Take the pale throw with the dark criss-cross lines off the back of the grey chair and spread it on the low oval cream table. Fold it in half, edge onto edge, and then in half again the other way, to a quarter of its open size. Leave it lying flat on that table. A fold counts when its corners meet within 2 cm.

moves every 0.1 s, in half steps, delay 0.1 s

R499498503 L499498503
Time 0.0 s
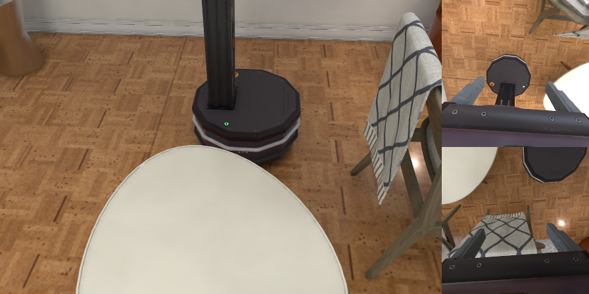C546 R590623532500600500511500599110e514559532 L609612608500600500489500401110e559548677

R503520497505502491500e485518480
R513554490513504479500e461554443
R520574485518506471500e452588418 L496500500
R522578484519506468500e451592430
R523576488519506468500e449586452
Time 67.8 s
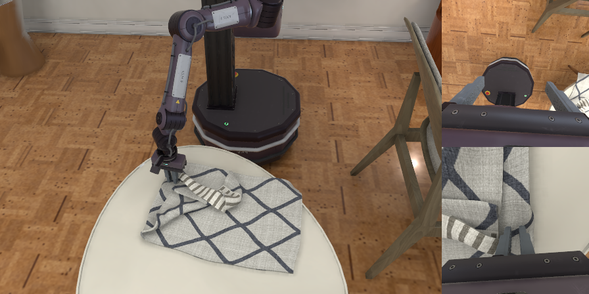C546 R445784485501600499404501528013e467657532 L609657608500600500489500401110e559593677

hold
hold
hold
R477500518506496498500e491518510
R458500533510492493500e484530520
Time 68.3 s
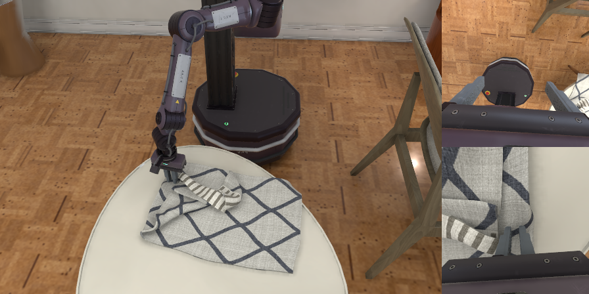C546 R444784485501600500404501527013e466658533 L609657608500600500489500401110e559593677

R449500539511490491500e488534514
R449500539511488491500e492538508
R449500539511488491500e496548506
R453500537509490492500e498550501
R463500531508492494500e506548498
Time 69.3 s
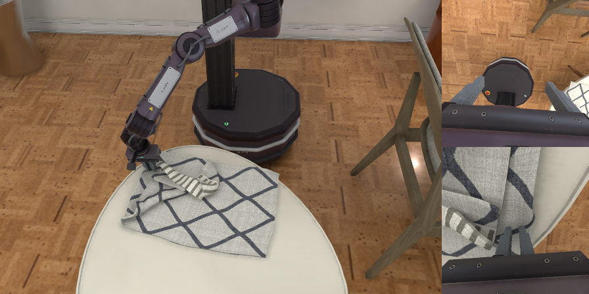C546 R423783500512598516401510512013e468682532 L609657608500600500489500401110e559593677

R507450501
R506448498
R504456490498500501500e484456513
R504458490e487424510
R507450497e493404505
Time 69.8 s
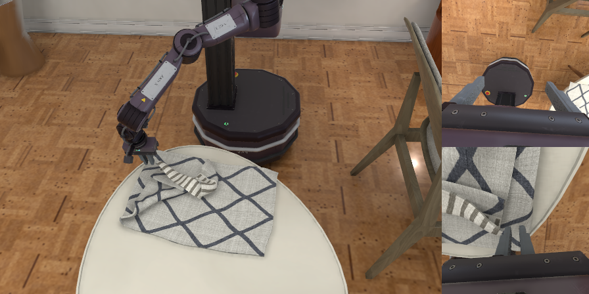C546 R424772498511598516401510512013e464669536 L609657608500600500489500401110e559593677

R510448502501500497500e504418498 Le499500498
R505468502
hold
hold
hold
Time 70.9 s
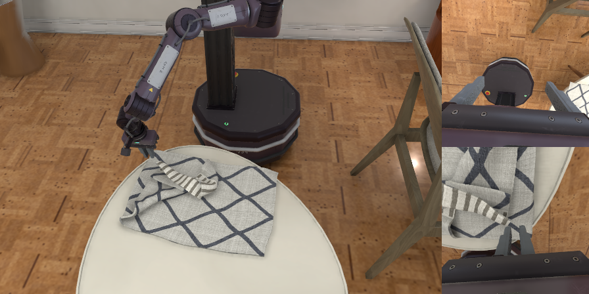C546 R426764498513598517404508527017e464657536 L609657608500600500489500401110e559593677

R506498499505536507500e500494500
R504498500503536507504e502490499
R504500500503536507500
R506500499504536505500e503494497
R506500499504536505500
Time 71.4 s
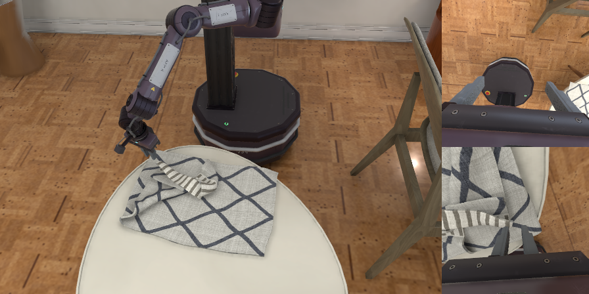C546 R428764498513598516419501559021e464655536 L609657608500600500489500401110e559593677

R506498499505536507504e502494499
R504500500503536507500e502492499
R504498500502536506500
R507500501504536505500e502494499
R506500499504536505505
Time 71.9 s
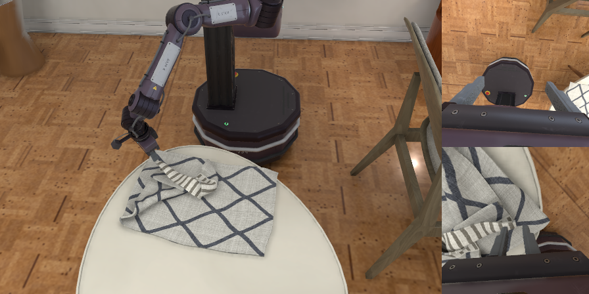C546 R429764498513598516445494583025e465653536 L609657608500600500489500401110e559593677

R506498499505536507500e503496497
R504498500505536507500e505490496
R504500500504536505500
R504500500504536505504e502496499
R506500499503536507500
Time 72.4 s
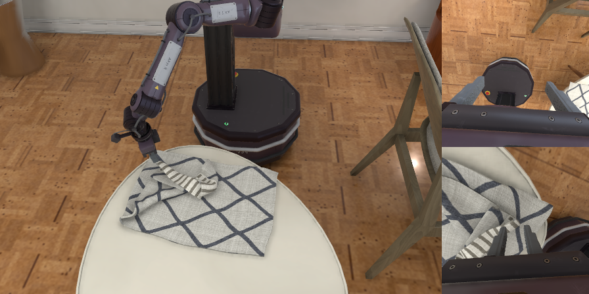C546 R430764497513598516478488597034e465652536 L609657608500600500489500401110e559593677

R506498499505536507500e502496499
R504500500504536505500e503496497
R504500500504536505504
R506498499505536507500e502496499
R506498499503536507500
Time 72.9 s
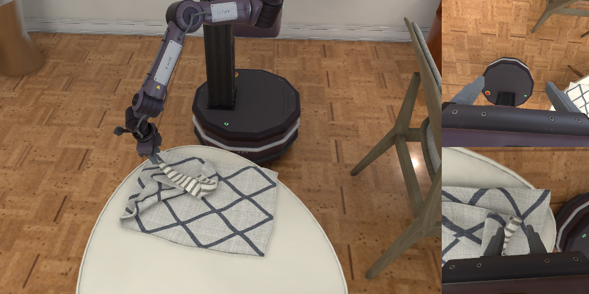C546 R432765497513598515513483598038e465650536 L609657608500600500489500401110e559593677

R504500500502534506500e503496497
R504500500504534505504
R506500499505536507500e503498497
R506500499505536507500
R505498502504536505500e503496497
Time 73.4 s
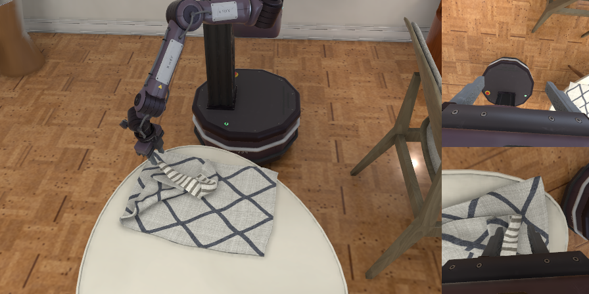C546 R433765497512598515547481586042e466650536 L609657608500600500489500401110e559593677

R504498500504536505504
R504498500504536505500e501500497
R504500500502534506500
R503500501502520504500
hold
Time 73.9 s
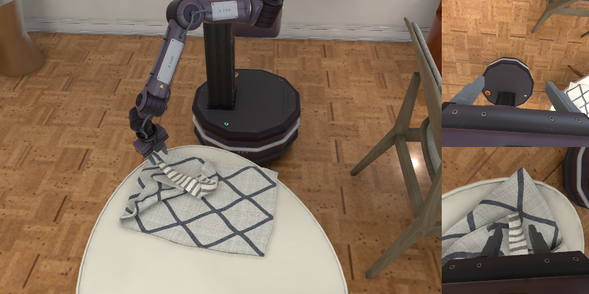C546 R435765496512598515573481566046e465649537 L609657608500600500489500401110e559593677

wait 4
R501498502
hold
hold
R498522501505500491500
R499544503508500483500e505578470
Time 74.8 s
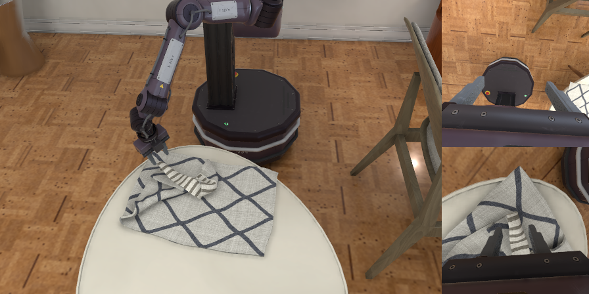C546 R435766497513598515573480565046e466652535 L609657608500600500489500401110e559593677

R505546502506500489500e500580485
R508538508e498554501
R507536510500500500500e496540502
R507534510e498532501
R504520505e500522500
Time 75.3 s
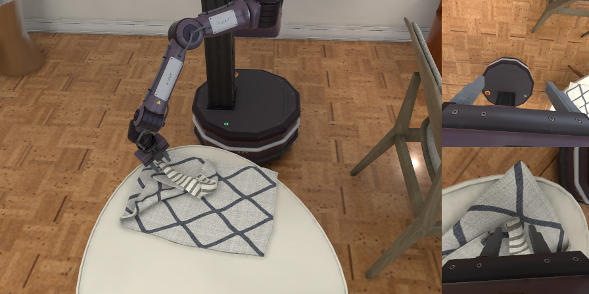C546 R436778498520596519572472564046e465667534 L609657608500600500489500401110e559593677

R501504502e502506499
hold
R501498502
hold
R500498500500500500460
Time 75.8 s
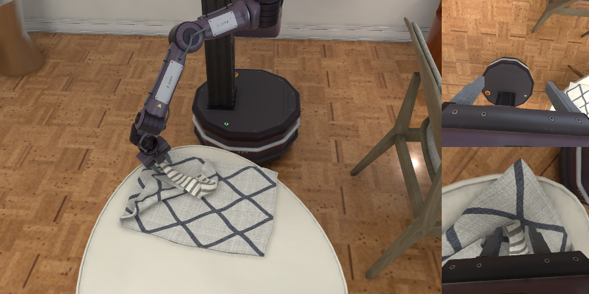C546 R436779498520596519572473564046e465667534 L609657608500600500489500401110e559593677

R501498502500500500460
R501498502500500500460
hold
R500500500500500500460
hold
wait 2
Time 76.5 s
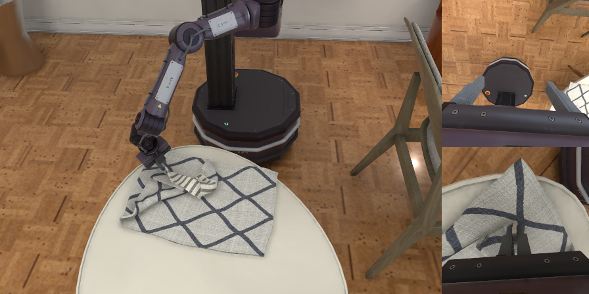C546 R436780498520596519572473564003e465668533 L609657608500600500489500401110e559593677

R501498502
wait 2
R514468472500488504500
R528438443500474511500
R533428434502468514500
R534434436501468513500
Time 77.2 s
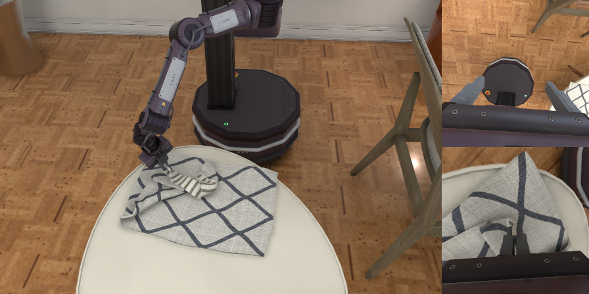C546 R440771490512597521565476573003e469658528 L609657608500600500489500401110e559593677

R538442436501468513500
R543450436499470513500
R547460437499468513500
R550468440501466513500
R556476442501466513500
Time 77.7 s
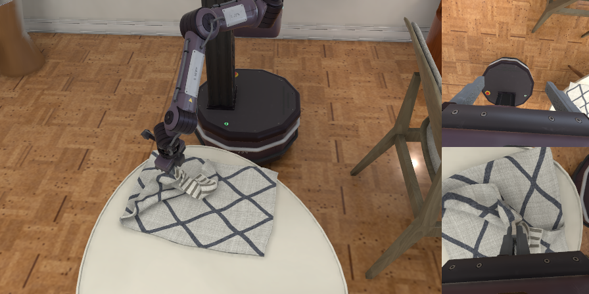C546 R452757472492597522542483589003e482648517 L609657608500600500489500401110e559593677

R558482443500468515500
R557484441500468515500
R557484441499466513500
R557484441499466513500
R557486441501466513500
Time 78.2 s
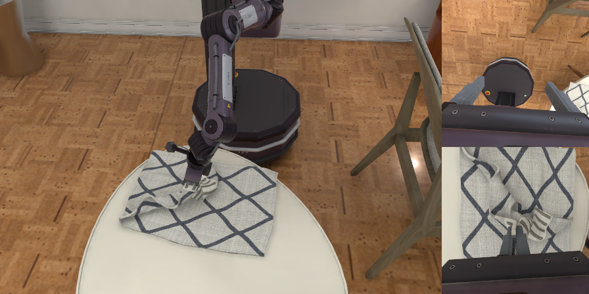C546 R468752455472594517514486598003e497647507 L609657608500600500489500401110e559593677

R557492441502466514500
R558500443500466515500
R558508447499468513500
R557514450499468513500
R555524451499466513500
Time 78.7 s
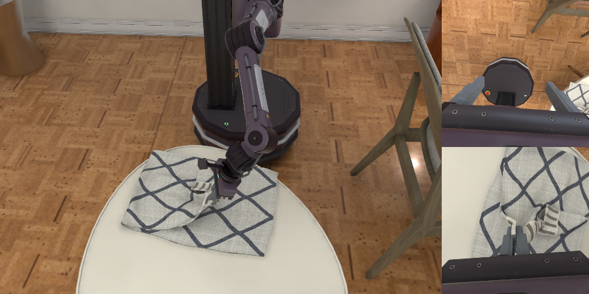C546 R485752439456589507484485598003e513655500 L609657608500600500489500401110e559593677

R554534453500466515500
R553542456500466515500
R552546458499466513500
R544542466498472512500
R535534474499478509500
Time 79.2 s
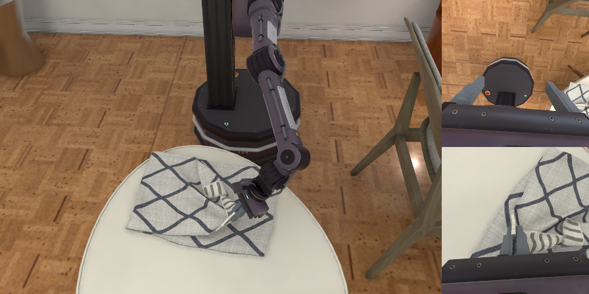C546 R500763426444583491457480588003e529676498 L609657608500600500489500401110e559593677

R527532478499480509500
R529526477499482507500
R528520479498484505500e541546520 Le500502496
R521516482500486504500e528534521
R524522485501484506500e521532519
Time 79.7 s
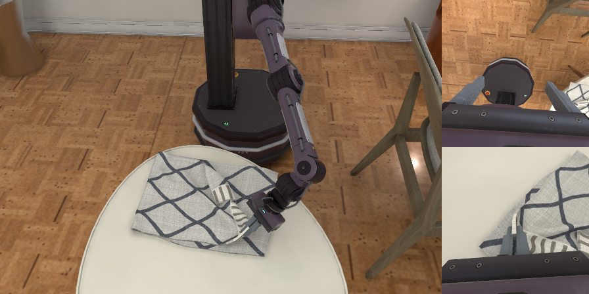C546 R507770419441579481445478580003e542691503 L609657608500600500489500401110e559593677

R527526486501484508500
R517514489500488504500
hold
hold
hold
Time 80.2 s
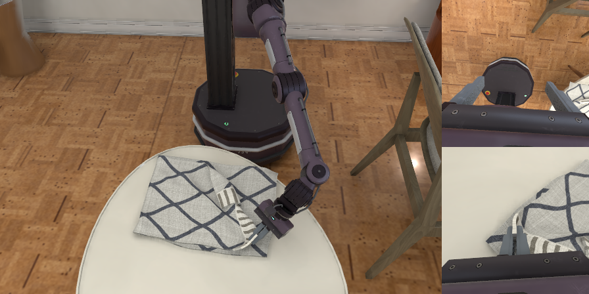C546 R512775417440576476438474574003e544696506 L609657608500600500489500401110e559593677

hold
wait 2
R497494503
hold
R498496505
hold
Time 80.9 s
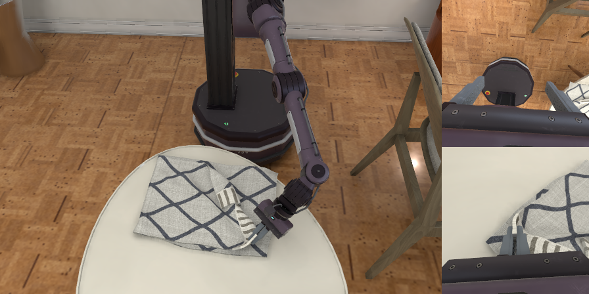C546 R512775417440576476438474574003e544696505 L609657608500600500489500401110e559593677

hold
hold
R502508499500498500500
R505520496500496500500e498512505
R507526495500494500500e494516507
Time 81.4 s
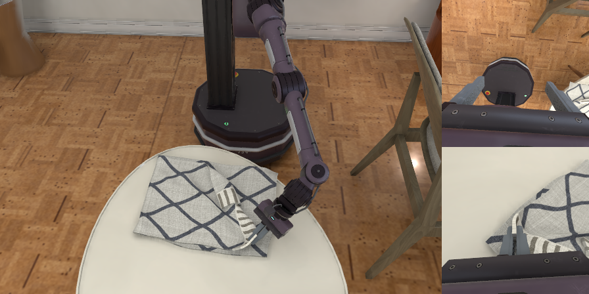C546 R512777416440576476438474574003e544697506 L609657608500600500489500401110e559593677

R506524493
R504516498499496498500
hold
hold
hold
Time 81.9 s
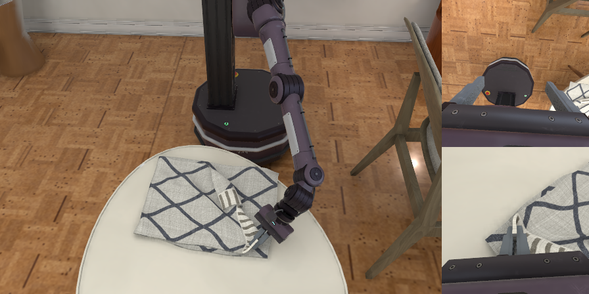C546 R512780415440576474436474572004e542700507 L609657608500600500489500401110e559593677

R503504503499500498510
R503502503499500498515
hold
R503502501501500497524
R498494501499500498500
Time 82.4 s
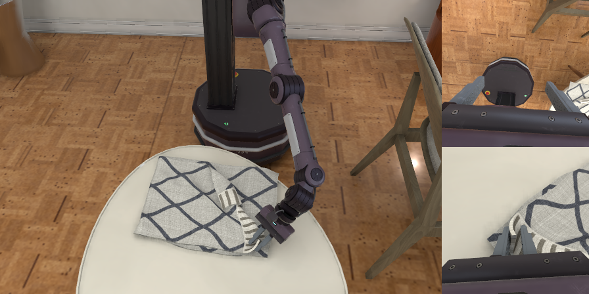C546 R513781415440576475436473572028e543700507 L609657608500600500489500401110e559593677

R502488504e508484492
R511468506
R518446512499500498500
R515436520500500496500
R508434529504500494500
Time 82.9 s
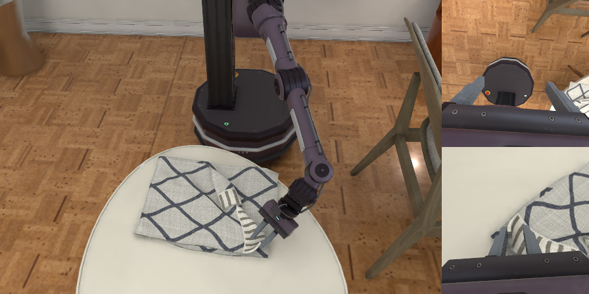C546 R517772417442577474435476572027e543685501 L609657608500600500489500401110e559593677

R497440538510498487500
R486450545511496480500
R476458551512496477504
R465472565515496474500e365466525 Le503502497
R457486579515496470508
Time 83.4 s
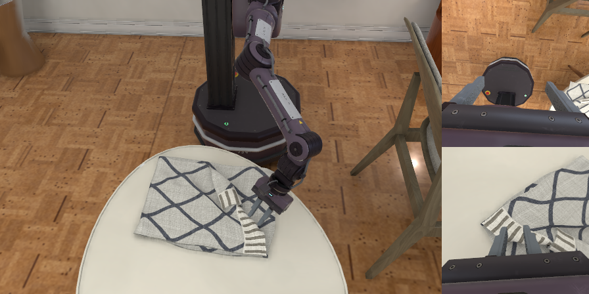C546 R512760430459589481428481567027e508665501 L609657608500600500489500401110e559593677

R453494585515496470500
R453502589515496470512
R452506592516496467500
R454506591516496467505
R454506591517496469500
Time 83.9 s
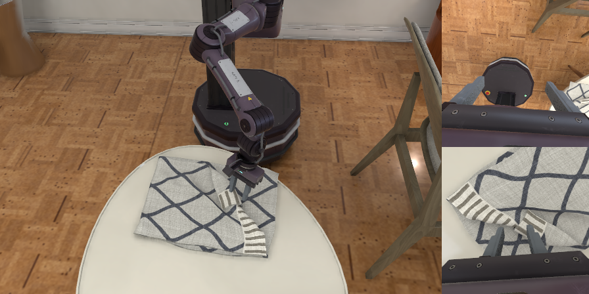C546 R500759454487599493421494561044e477660518 L609657608500600500489500401110e559593677

R458504581516496471500e447486559
R476502545
R491500515
R499500503502500499500
hold
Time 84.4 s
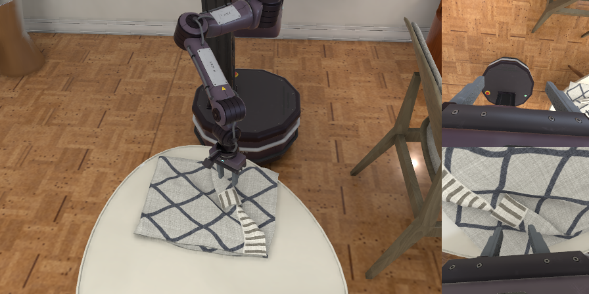C546 R495760465500600500419500559044e470658527 L609657608500600500489500401110e559593677

hold
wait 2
R498500501
R497500499
hold
hold
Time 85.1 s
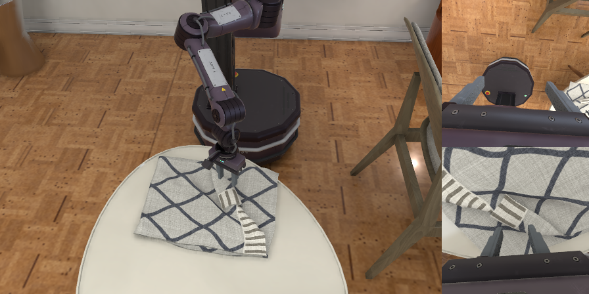C546 R495760465500600500420500559044e470658527 L609657608500600500489500401110e559593677

R499506494500516500503
R497512484500530500505
R498516479500536500500
R498516481500536500507
R498514481500536500500
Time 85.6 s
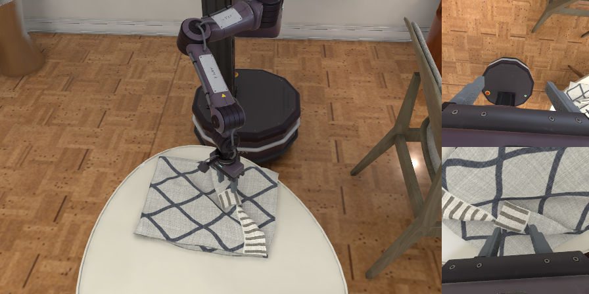C546 R494764460500600501437500578051e473662523 L609657608500600500489500401110e559593677

R498514481498536501503
R498514479498536501500
R498516479500534500503
R497516482500534500500
R497512484498532501500
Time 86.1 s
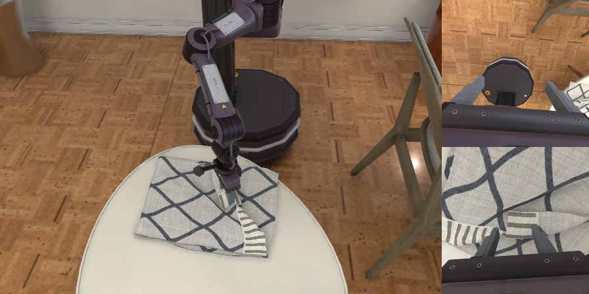C546 R494769455500600500467500595057e477668519 L609657608500600500489500401110e559593677

R498506490498520501500
R501500497499508498500
hold
R498498501
R498498501500498500500
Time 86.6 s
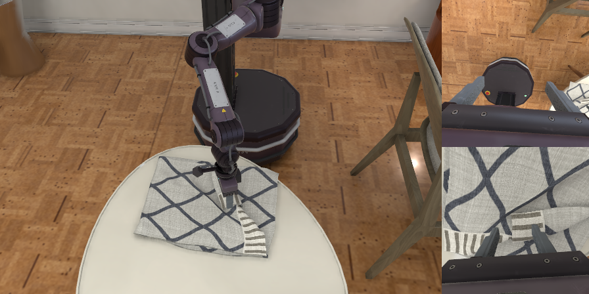C546 R494770453500600500477500597057e477669518 L609657608500600500489500401110e559593677

hold
R499502503498500501500e498510501
R500526511490504498500e480526519
R503548516483506496500
R501552513488506497500
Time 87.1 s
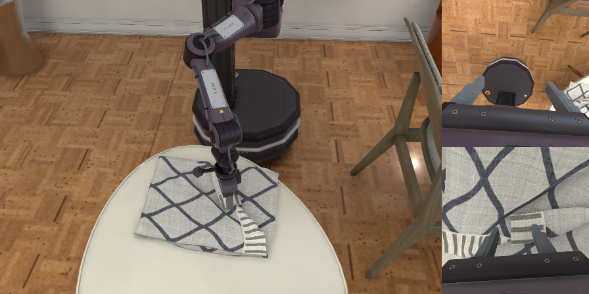C546 R494776455501600493479507598057e473673523 L609657608500600500489500401110e559593677

R502542504495502498500
R501524502
R498506501500500500497
R498500501500500500508
hold
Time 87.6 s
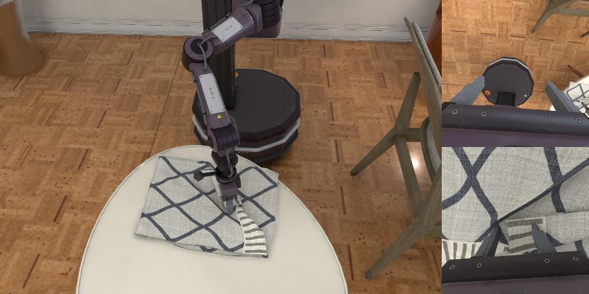C546 R494781455502600492480508598057e474676523 L609657608500600500489500401110e559593677

hold
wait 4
R498502501498500501490
R498502501498500501490
R498500501500500500490
hold
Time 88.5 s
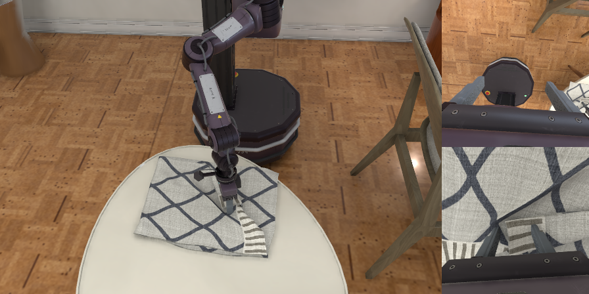C546 R494782456502600492480508598053e474676523 L609657608500600500489500401110e559593677

R500500500497500499490
R500500500497500499490
R499500498498500501490
R500500500500500500490
R500500500500500500490
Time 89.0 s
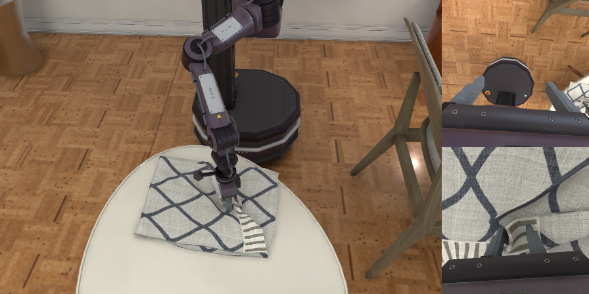C546 R494782456502600492480508598037e473676523 L609657608500600500489500401110e559593677

R500500500498500501490
R500500500497500499490
R500500500499500498490
R500500500500500500490
R502500499500500500490
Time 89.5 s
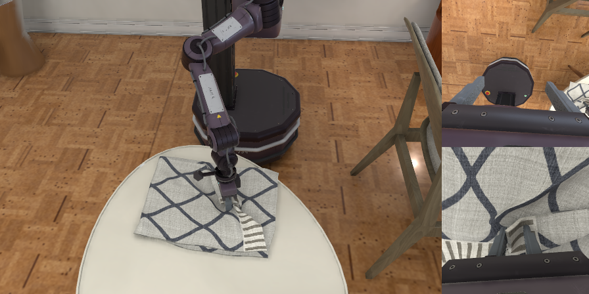C546 R494782456502600492480509598020e473676523 L609657608500600500489500401110e559593677

R502500499500500500490
R500500500500500500490
R500500500497500499490
R500500500497500499494
R500500500500500500494
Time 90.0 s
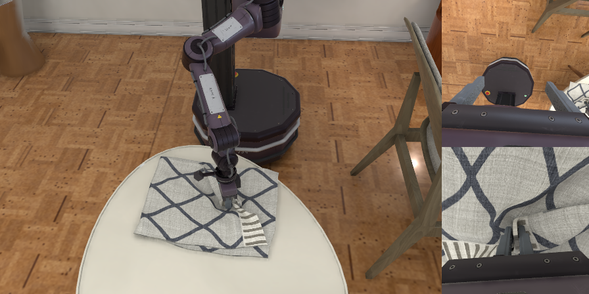C546 R494782456502600491480509598011e473676524 L609657608500600500489500401110e559593677

R500500500500500500494
hold
R500500500500500500495
hold
hold
